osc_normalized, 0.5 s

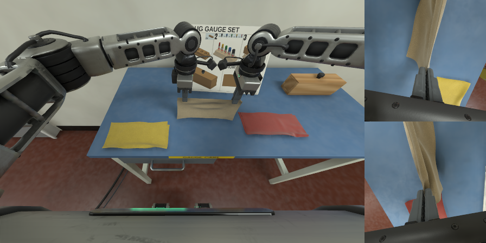R 462 -210 979, -1 0 -100, 100 -7 -1, 3. L 474 -12 980, 1 0 -100, -100 7 -1, 2. Base. Head 0 54. Camera 113 0 1320, 58 0 -81, 0 -100 0

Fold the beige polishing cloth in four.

[0.028, 0.002, 0.094, 0.000, 0.000, 0.000, 0.98, 0.042, 0.003, 0.095, 0.000, 0.000, 0.000, 0.91, 0.000, 0.000, 0.000, 0.000, 0.000]
